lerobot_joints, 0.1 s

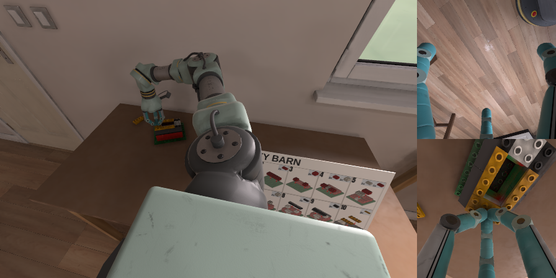R joints 74 76 -90 68 -113 88 32, 416 -632 849, 0 0 -100, -41 91 0, 0, tips 0 -7 146, 6 5 147, -7 4 146. L joints 110 39 66 113 -70 -115 -27, 51 607 1085, 0 0 -100, 0 -100 0, 142, tips 0 82 147, 71 -41 147, -71 -41 147. Torso joints 368. Base. Head -78 47. Camera 41 -77 1402, 14 -66 -73, -98 -21 0
{"right_j1.pos": 74.1, "right_j2.pos": 76.2, "right_j3.pos": -89.9, "right_j4.pos": 68.3, "right_j5.pos": -113.4, "right_j6.pos": 88.0, "right_j7.pos": 31.7, "right_grip.pos": 0, "right_thumb_x.pos": 0.0, "right_thumb_y.pos": -6.8, "right_thumb_z.pos": 146.1, "right_index_x.pos": 6.2, "right_index_y.pos": 5.2, "right_index_z.pos": 146.7, "right_middle_x.pos": -6.8, "right_middle_y.pos": 4.5, "right_middle_z.pos": 146.1, "left_j1.pos": 109.8, "left_j2.pos": 38.7, "left_j3.pos": 66.3, "left_j4.pos": 112.9, "left_j5.pos": -70.3, "left_j6.pos": -115.0, "left_j7.pos": -27.4, "left_grip.pos": 100, "left_thumb_x.pos": 0.0, "left_thumb_y.pos": 82.0, "left_thumb_z.pos": 146.6, "left_index_x.pos": 71.1, "left_index_y.pos": -41.0, "left_index_z.pos": 146.5, "left_middle_x.pos": -71.1, "left_middle_y.pos": -41.0, "left_middle_z.pos": 146.5, "t1.pos": 367.9, "forward.pos": 0.0, "left.pos": 0.0, "turn_left.pos": 0.0, "pan.pos": -77.8, "tilt.pos": 47.2}

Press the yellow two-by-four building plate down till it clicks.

{"right_j1.pos": 73.7, "right_j2.pos": 76.1, "right_j3.pos": -90.0, "right_j4.pos": 67.9, "right_j5.pos": -113.2, "right_j6.pos": 87.7, "right_j7.pos": 31.7, "right_grip.pos": 0, "right_thumb_x.pos": 0.0, "right_thumb_y.pos": -5.9, "right_thumb_z.pos": 145.1, "right_index_x.pos": 4.9, "right_index_y.pos": 2.6, "right_index_z.pos": 145.2, "right_middle_x.pos": -4.8, "right_middle_y.pos": 1.5, "right_middle_z.pos": 144.1, "left_j1.pos": 109.8, "left_j2.pos": 38.6, "left_j3.pos": 66.2, "left_j4.pos": 113.0, "left_j5.pos": -70.3, "left_j6.pos": -115.0, "left_j7.pos": -27.5, "left_grip.pos": 100, "left_thumb_x.pos": 0.0, "left_thumb_y.pos": 82.0, "left_thumb_z.pos": 146.6, "left_index_x.pos": 71.1, "left_index_y.pos": -41.0, "left_index_z.pos": 146.5, "left_middle_x.pos": -71.1, "left_middle_y.pos": -41.1, "left_middle_z.pos": 146.5, "t1.pos": 367.9, "forward.pos": 0.0, "left.pos": 0.0, "turn_left.pos": 0.0, "pan.pos": -77.7, "tilt.pos": 47.2}
